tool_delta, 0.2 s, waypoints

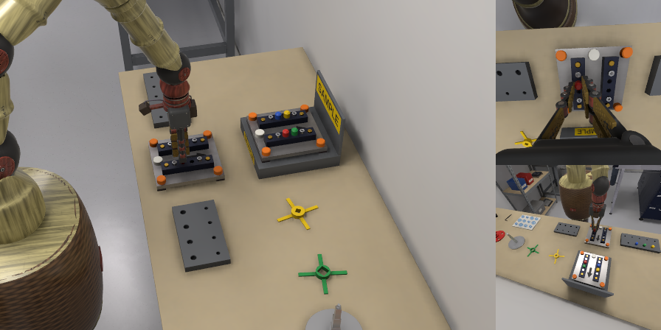R -174 1222 1312, 0 100 0, -23 0 97, 15. Base. Camera 1298, 0 69 72, 100 0 0

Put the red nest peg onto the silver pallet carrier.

R499501510500500500485 B500500500
